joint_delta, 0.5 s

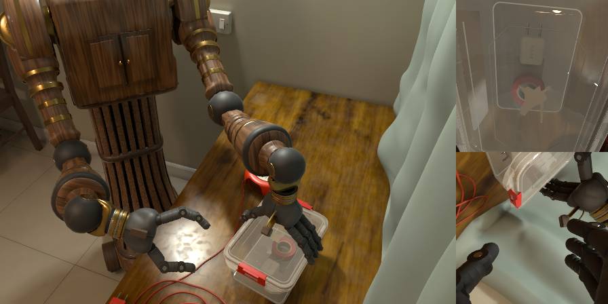R joints 33 -6 79 55 -71 -103, 729 1 193, 46 83 -31, -51 53 67, 76, tips 0 -47 145, 23 46 146, 0 46 147, -23 46 147. L joints 56 -2 51 -2 -106 35, 721 213 98, 0 1 -100, -83 -55 -1, 126, tips 0 97 130, 23 -95 133, 0 -96 133, -23 -96 133. Torso joints 681. Camera 1213 -139 852, -71 31 -63, 40 92 0

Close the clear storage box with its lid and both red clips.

R500500500500500500501i500500500m500500500r500500500 L450603589566459486500t500489507i500506504m500506504r500504503
